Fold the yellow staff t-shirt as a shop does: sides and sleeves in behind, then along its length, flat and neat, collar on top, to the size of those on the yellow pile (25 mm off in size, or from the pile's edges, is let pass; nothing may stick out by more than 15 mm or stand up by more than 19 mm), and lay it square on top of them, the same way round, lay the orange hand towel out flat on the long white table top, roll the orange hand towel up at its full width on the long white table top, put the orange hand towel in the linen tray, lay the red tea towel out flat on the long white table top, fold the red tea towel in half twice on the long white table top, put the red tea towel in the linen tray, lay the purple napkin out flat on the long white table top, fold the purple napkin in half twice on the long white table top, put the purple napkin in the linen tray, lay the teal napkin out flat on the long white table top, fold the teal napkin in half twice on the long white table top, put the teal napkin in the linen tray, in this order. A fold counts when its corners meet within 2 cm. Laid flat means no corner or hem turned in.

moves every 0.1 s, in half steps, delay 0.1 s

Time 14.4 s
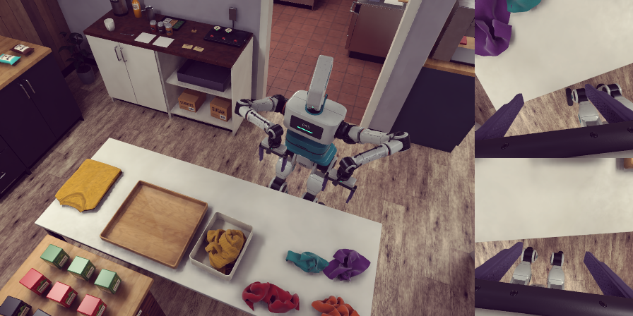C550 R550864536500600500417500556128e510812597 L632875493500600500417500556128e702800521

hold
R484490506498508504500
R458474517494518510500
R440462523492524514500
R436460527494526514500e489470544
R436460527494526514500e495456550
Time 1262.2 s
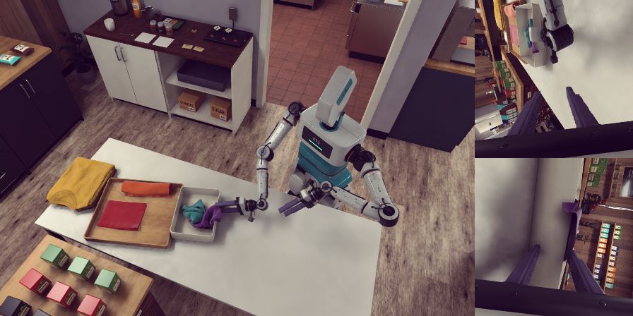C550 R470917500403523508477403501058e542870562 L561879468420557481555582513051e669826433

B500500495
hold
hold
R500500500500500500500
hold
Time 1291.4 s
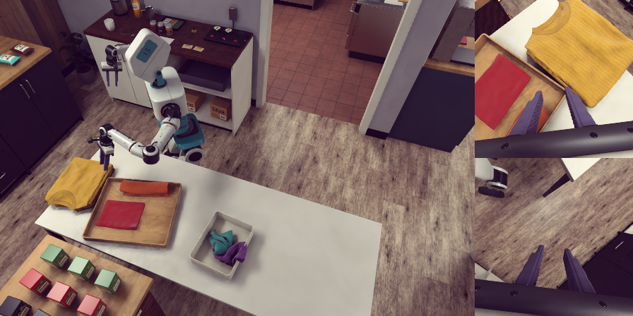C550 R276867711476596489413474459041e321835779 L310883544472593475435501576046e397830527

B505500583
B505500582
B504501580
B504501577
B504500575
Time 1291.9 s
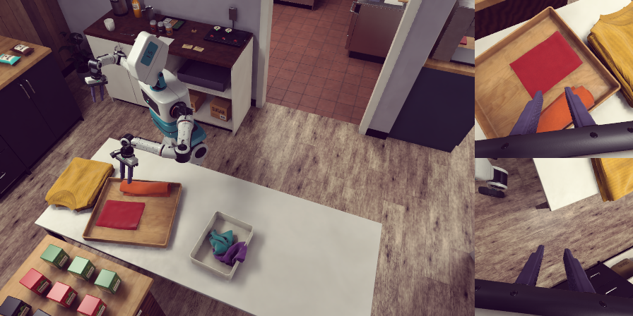C550 R265867670481596482430474434041e287835749 L349883521481593468415501552046e437830532

B504500572
B504500568
L500500500 B504500563
B503500559
L498500500 B503500554
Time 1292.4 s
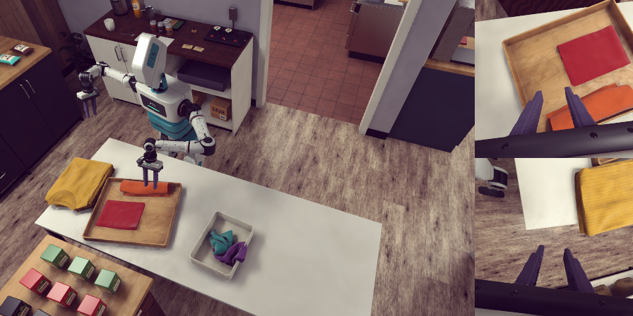C550 R265867635486596478449474418041e267835717 L385883513490593464404501529046e467830545

R500500502 B503500549
B503500543
B502500537
B501500530
R500500502 L498500500 B501500524
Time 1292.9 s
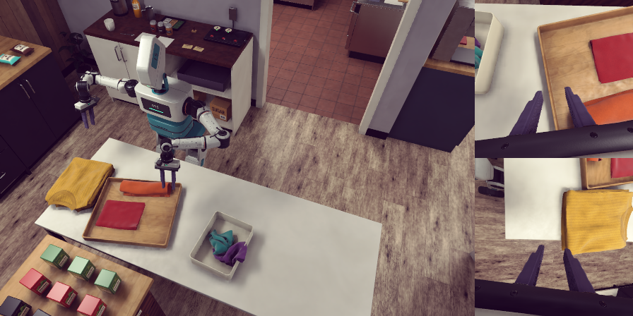C550 R270867615490596476462474411041e259835696 L407883512495593463401501514046e483830556

B501500518
R498500502500502500500 L498500500 B501500511
hold
R500500500
hold
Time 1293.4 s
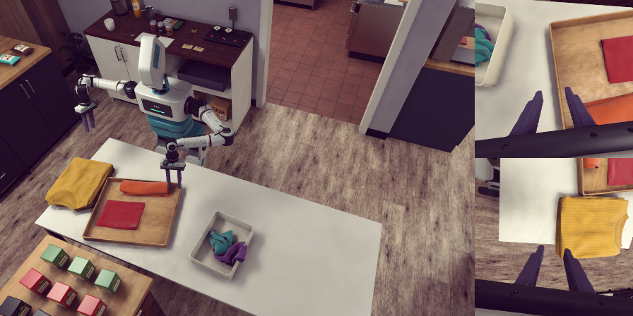C550 R271867610490596475464473410041e258834691 L412883512497593463401501510046e486830559

hold
hold
R468516493494496498496 L498522498500500500503
R434534485486494496492 L496542496
R422540483482494496500 L494550496
R422538483482492496487 L496550494500500500497
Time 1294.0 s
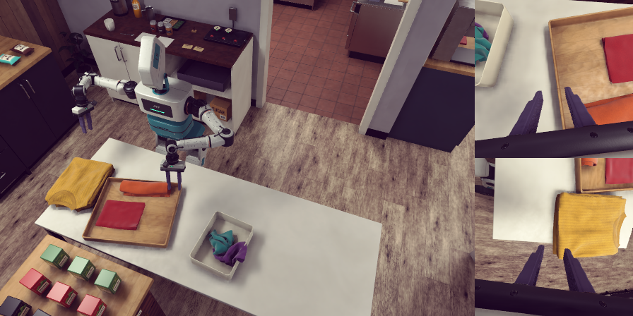C550 R263872608493595469466469411041e261833700 L411889512497593463401501510046e486833559

R422538483482492498500 L496550494
R420540483482494498496 L496550494500500500493
R418540483482494496500 L496550494
R420538483482494496495 L496550494500500502494
R420538483482494498500 L496550496
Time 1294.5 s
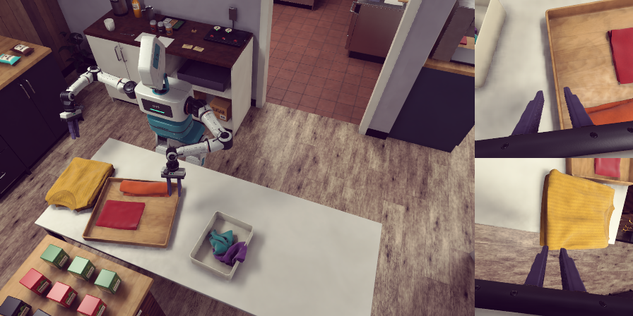C550 R241883604500589454471456415019e264832705 L410903510497593463401501510040e484838558

R424538481482494498496 L496548496e492512496
R434546471482492498500 L496542492e492508496
R443556459482492498495 L496534488
R449560451482494498500 L498532488
R449560449482494496500 L500532488498502500503
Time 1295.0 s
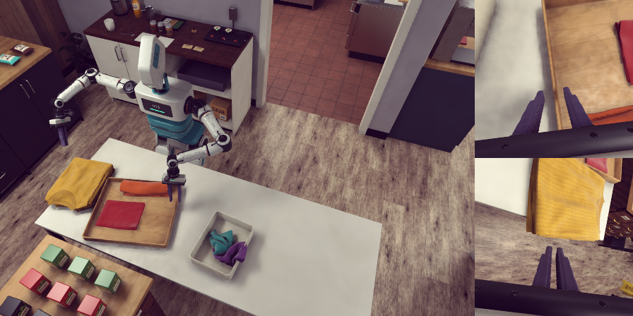C550 R223895595506580440476443421010e260835697 L409915508497593463401500510040e482842557

R449560451480494496500 L498530488
R449560453480494498490 L498530486500500500500
R451560455482494498500 L498530488500500500495
R455554455484494498500 L500530488500500500485
R477546458486494498500 L500520492
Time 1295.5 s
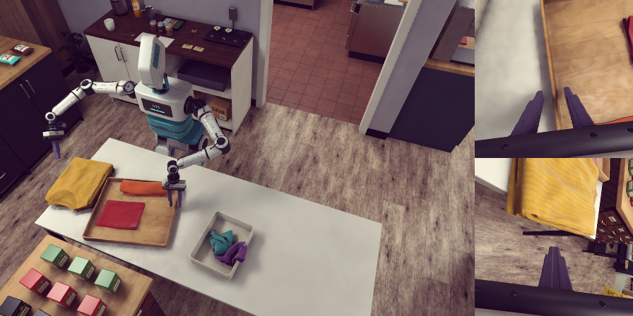C550 R210912583514568428478431431000e256847676 L409923505497593463401501511043e480845556

R501538464490496498500 L500506498500500500477
R511532468492498500500e506536476
R513530470494500500500e508538482 L500498500500500500490e500496498
R513532470494500498500e510536476
R513532470494498498500e511534468 L500498498500500500491
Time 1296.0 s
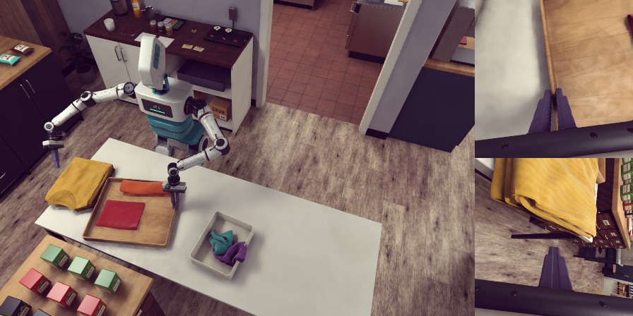C550 R211921573517561423479426436000e258858666 L408925504497593463401501511009e480845556

R515534468494496500500e515538462
R513530468494498500500e517534458
R510522480496500498500e513522470
Re504508488
hold
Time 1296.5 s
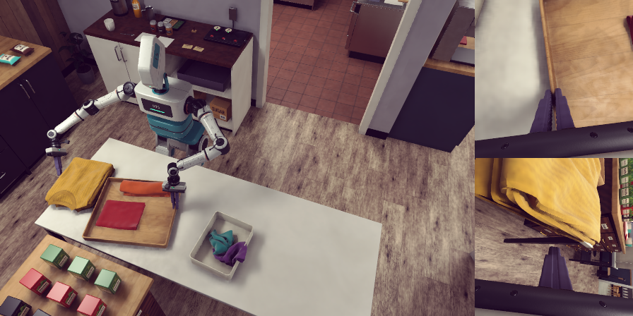C550 R214929566519557420479423440000e261865658 L408925504497593463401501511008e480845556

hold
L506502496
L510502492500502500500
L514502488
L512502488500502500500
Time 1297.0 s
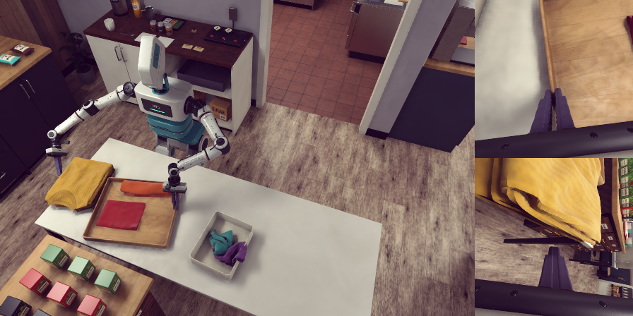C550 R214928566519557420480423440000e261864658 L410925502496593463401500512008e481845556

L512502490500502500500
L514502490500502500500
L518502482500504500500
L522502476500504500500
L524502474500504500500
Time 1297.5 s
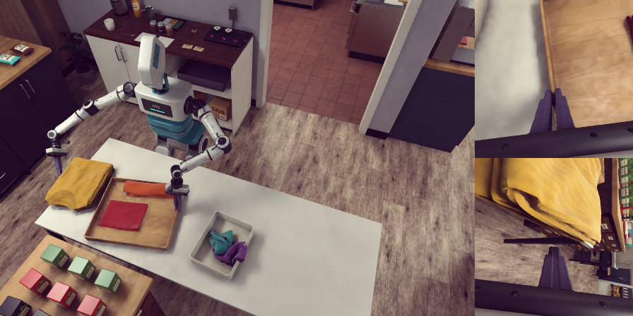C550 R214929566519557420479423440000e261864658 L414925498495593463401500515008e483845557

L526502474500504500500
L526502474500504500500
L526502474500504500500
L524502474500504500500
L524502476500504500500
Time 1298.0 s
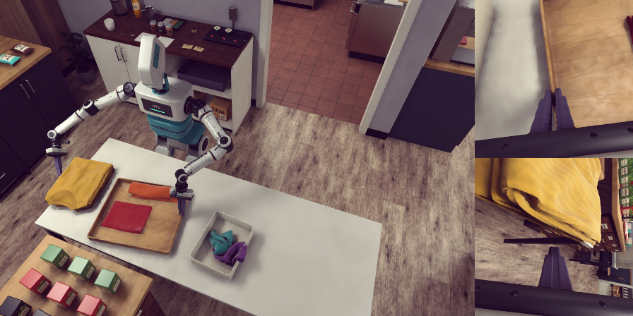C550 R214929566519557420479423440000e261864658 L420925491492593464402500521008e485845559

L524502476500504500500
L524502474500504500500
L524502474500504500500
L524502476500504500500
L524502476500504500500
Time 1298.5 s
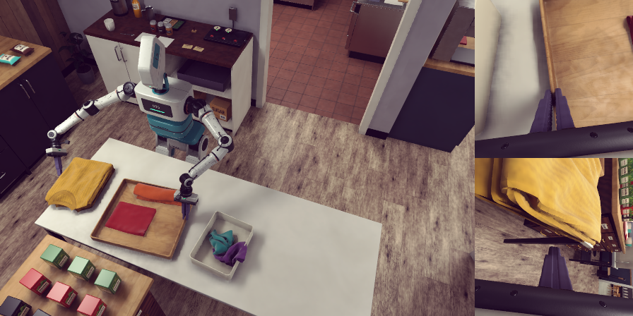C550 R214929566519557420479423440000e261864658 L426925485491593464403500526008e486845559

L526502474500504500500
L526502476498504500500
L526500476498504500500
L524500474498506500500e498494498
L524502474500506500500
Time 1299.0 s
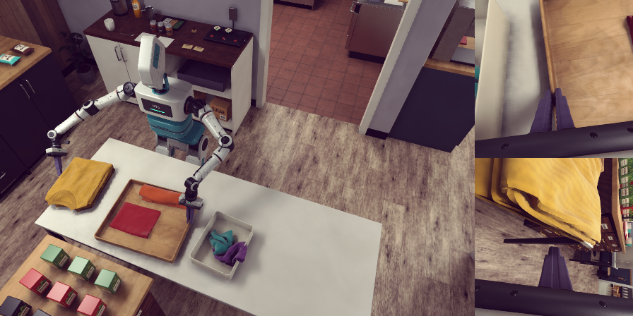C550 R214929566519557420479423440000e261864658 L433925478489593465405500531008e486845559

L524502476500504500500
L524502478498504500500
L518502480498504500500
L512500484
L510500486500502500500
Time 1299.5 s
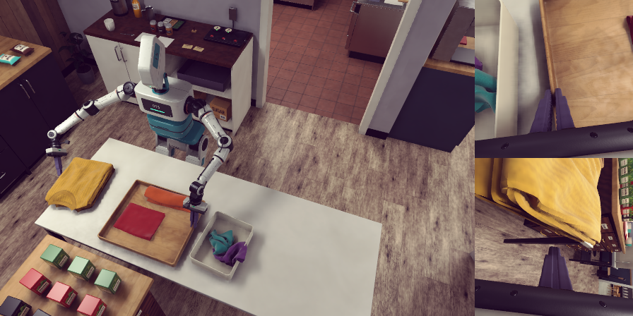C550 R214929566519557420479423440000e261864658 L438925473487593465406500535008e484845558

L512500488500502500500
L510500490
L510500490500502500500
hold
hold
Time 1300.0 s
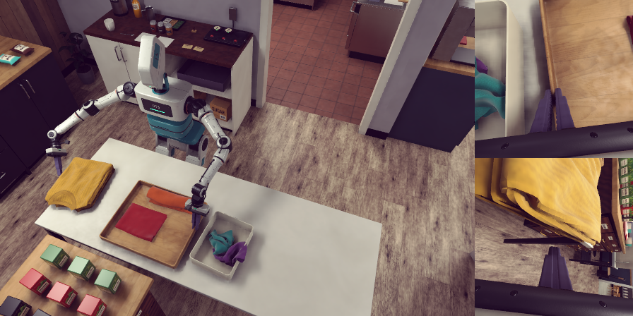C550 R214929566519557420479423440000e261864658 L441925470487593466407500537008e483846558

hold
R508502494500504498500 L500500498498500500514
R516504490500508494500 L500500498498500500528
R520504488502510492500
R520502488502510492500e499506530
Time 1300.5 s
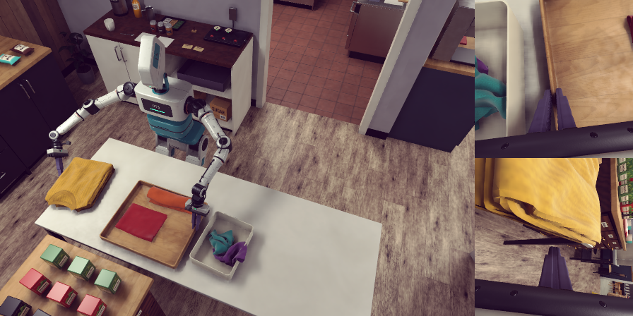C550 R217929564517557420474424440000e261865662 L441925470487593465407501537032e483846558

R520502494e498508528
R520500498500502498500e500504522 L500498502
R518498500e500500518 L500488504
R516500500e498498514 L502482508
R514502502 L504478508
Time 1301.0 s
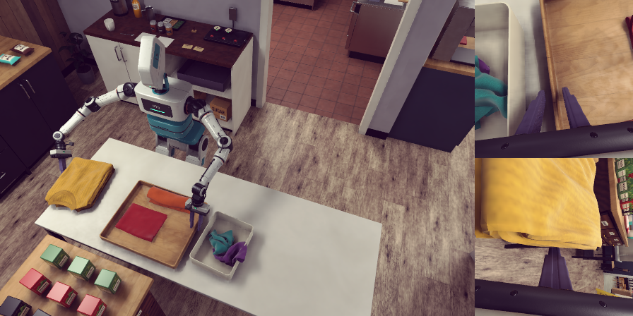C550 R221929563516557419470425441000e260865668 L441923471487593465407501537036e485845559

R516500500 L504478508502500500505
R516500500 L502476508
R516500500 L502476508
R516500502 L504476510
R516500502 L504474510
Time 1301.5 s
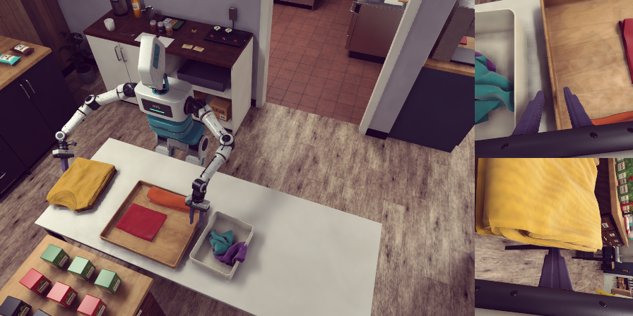C550 R225929563516557419470425441000e260864672 L442916473487593465407501537041e488843560

R516500502 L504468512
R514500502 L504460514
R514500502 L506456516500500500500e518478512
R514500502 L506456516
R512500502 L508458516
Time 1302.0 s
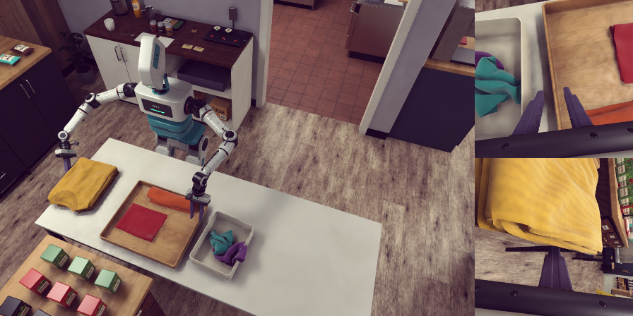C550 R229929564516557419470425441000e260863675 L443905477487593465407501537041e493838563

R514500502 L506458516
R514500502 L506458518
R512500500 L506458516
R508500500 L504474510
hold
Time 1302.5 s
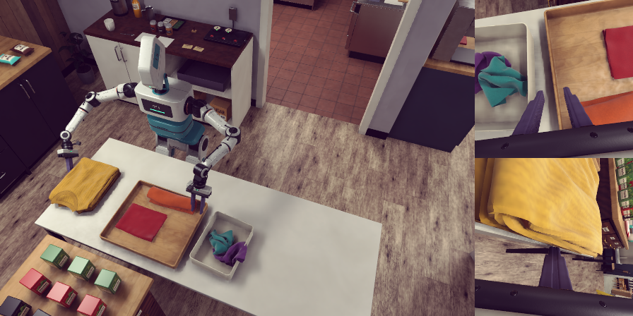C550 R232929564516557419470425441000e260862677 L445895481487593465407501537041e496836566

hold
hold
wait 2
R484496510
R468490523
R462486527
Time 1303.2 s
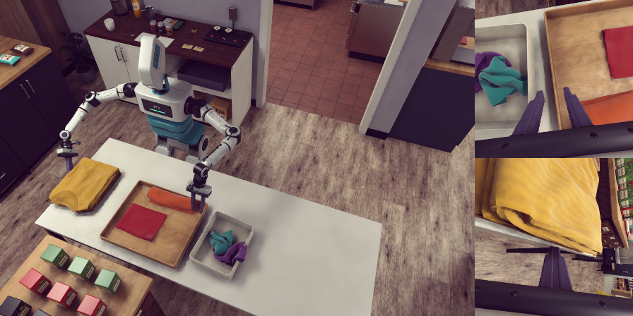C550 R229928567516557419470425441000e260862678 L445895481487593465407501537041e496836566

R464484529502500500514
R475468534508502502507
R483450542516504504509
R489442546520504506500 L502500500
R491440546520504506500
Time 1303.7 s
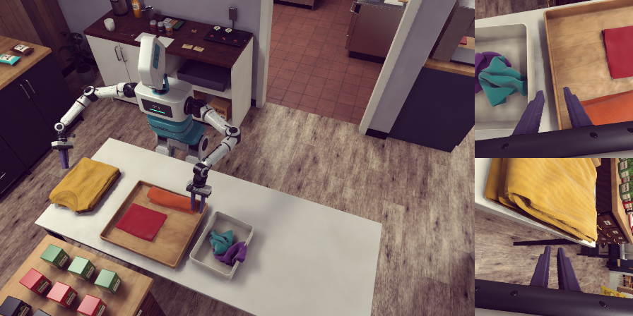C550 R222918577513565425471431434007e258851684 L445895481487593465407501537041e496836566

R491442546520504504506
R493440544520504504511
R517434544522506504500
R541428543524506506507
R553424543526506506500
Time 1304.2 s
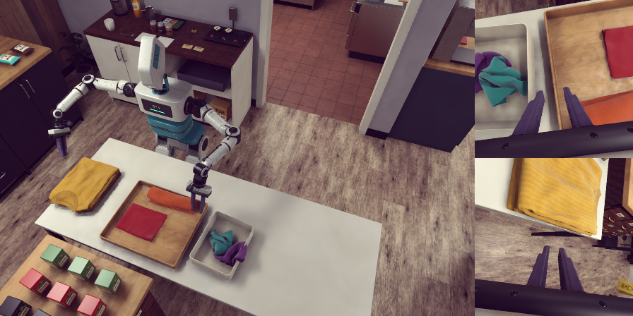C550 R225900589506580440470444423026e259836695 L445895481487593465407501537041e496836566

R555424543526506504506
R555426543526506504500
R555428543526504506503
R559442539526504504500
R565460533524504502503
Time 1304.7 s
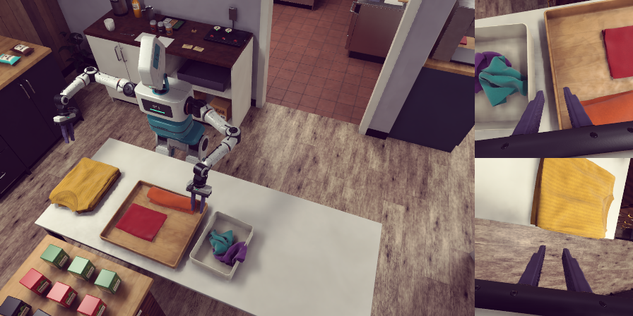C550 R240881601498592461467462413035e261829699 L445895481487593465407501537041e496836566

R567468531524504502500
R569468533524504502503
R571468531524502502500
R564470529522502502500
R540482517514502500500
